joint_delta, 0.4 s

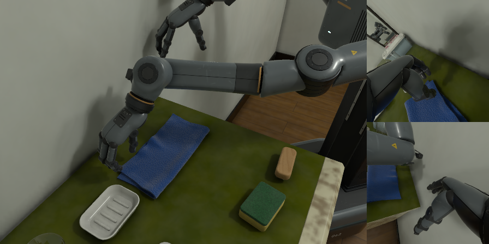R joints 82 59 -59 96 -113 81 -126, 601 -80 912, 0 0 -100, 100 0 0, 96, tips 17 -13 122, 29 106 124, 6 107 125, -18 107 121. L joints 77 12 -51 28 32 -67 60, 813 143 774, -1 1 -100, -89 -46 0, 40, tips 16 -18 124, 26 -75 125, 6 -75 125, -15 -75 121. Torso joints 465. Camera 784 658 1320, -18 -72 -67, -97 25 -1

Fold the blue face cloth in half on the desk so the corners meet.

L482506501514487509514500t500500500i500500500m500500500r500500500
